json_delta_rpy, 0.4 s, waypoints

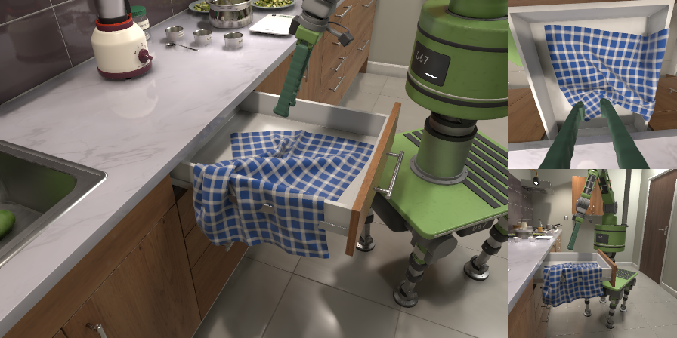R 655 15 928, 22 -18 -96, 65 76 1, 41. Camera 1032 887 1440, -24 -75 -61, -94 33 -4

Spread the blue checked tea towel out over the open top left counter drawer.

{"arm": {"position": {"x": 65.1, "y": -104.5, "z": -82.9}, "rotation": {"roll": -10.5, "pitch": -11.4, "yaw": 4.9}}}
